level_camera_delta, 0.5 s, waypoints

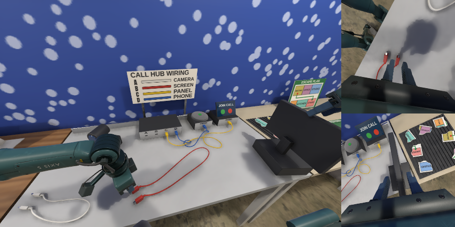R 540 216 351, -2 87 50, 100 0 2, 46. L -150 441 212, 7 100 5, -59 0 81, 21. Base. Camera 502, 0 53 85, 100 0 0

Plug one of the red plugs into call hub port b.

R500542525500500500500 L500500500
